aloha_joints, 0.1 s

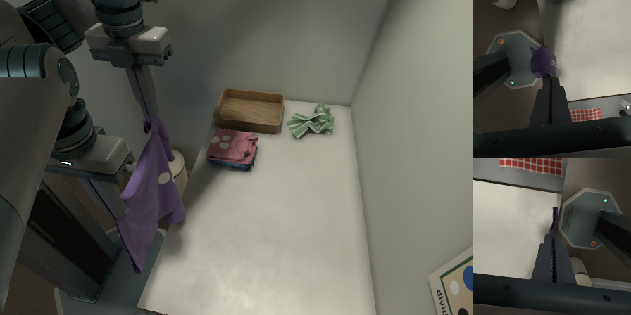R joints 101 32 -80 141 -72 93 21, 359 -111 356, 0 0 -100, -100 1 0, 3. L joints 112 28 -80 135 118 -91 18, 359 87 422, 1 0 -100, 100 -1 1, 2. Torso joints 778. Base. Camera 624 -321 772, -13 66 -74, 98 19 -1
[1.951, 0.495, -1.393, 2.357, 2.051, -1.584, 0.312, 0.01, 1.757, 0.551, -1.389, 2.463, -1.260, 1.619, 0.370, 0.03, 0.778, 0.000, 0.000, 0.000]

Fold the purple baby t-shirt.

[1.952, 0.494, -1.389, 2.371, 2.061, -1.578, 0.327, 0.00, 1.757, 0.545, -1.386, 2.480, -1.252, 1.612, 0.393, 0.02, 0.778, 0.000, 0.000, 0.000]
